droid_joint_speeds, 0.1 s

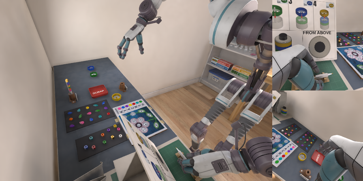R joints 30 146 -38 134 29 -1 101, 484 -497 261, 0 0 -100, 100 0 0, 119, tips 21 -13 152, 30 130 154, 6 130 155. L joints 38 41 -30 127 40 -60 54, 578 59 25, -6 -57 -82, -99 10 0, 13, tips 22 -35 153, 23 -81 155, 8 -54 93. Torso joints 437. Base. Camera 903 158 557, -46 -66 -59, -83 55 3

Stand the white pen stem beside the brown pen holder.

[0.00, 0.00, 0.00, 0.00, 0.00, 0.00, 0.00, 0.00, 0.000, 0.000, 0.000, 0.000, 0.000, 0.000, 0.000, 0.000, 0.000, 0.00, 0.00, 0.00, 0.00, 0.00, 0.00, 0.00, 0.90, -0.001, -0.019, 0.000, 0.004, 0.021, -0.002, 0.000, 0.000, 0.000, 0.000, 0.000, 0.000, 0.00]
